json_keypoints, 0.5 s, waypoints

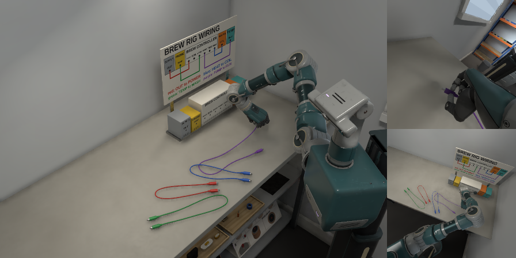R 107 -617 48, -12 -22 -97, -87 49 0, 2, tips 18 35 106, 18 57 108, 6 45 62, -10 43 56, -22 41 51. Base. Camera 571 789 1161, -9 -78 -62, -99 12 -1
{"arm": {"points": [122.0, -591.4, 164.3, 116.5, -622.4, 48.0, 97.7, -611.9, 48.1], "thumb": [18.2, 34.6, 105.8], "index": [18.5, 56.8, 107.9], "middle": [6.3, 45.4, 62.4], "ring": [-10.5, 43.3, 55.5], "little": [-21.9, 41.4, 51.0]}, "base": [0.0, 0.0, 0.000]}

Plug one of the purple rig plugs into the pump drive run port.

{"arm": {"points": [60.0, -677.7, 170.3, 71.8, -706.3, 53.9, 51.6, -707.3, 53.8], "thumb": [19.4, 47.7, 98.8], "index": [21.1, 44.8, 101.0], "middle": [6.3, 45.5, 62.1], "ring": [-10.7, 43.7, 55.2], "little": [-21.5, 41.4, 51.1]}, "base": [-0.1, 0.0, 0.000]}
